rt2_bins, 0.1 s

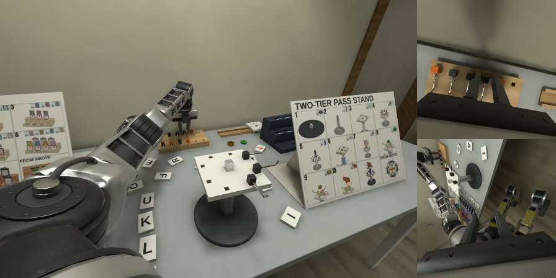R 304 -108 1012, -17 68 -71, 18 -68 -71, 36. L 492 679 814, 14 31 -94, 92 -40 0, 26. Base. Head 48 29. Camera 101 68 1157, 58 65 -49, 74 -67 0

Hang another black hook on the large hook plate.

0 128 128 128 128 128 128 172 128 128 126 128 128 128 195 128 128 128 128 128
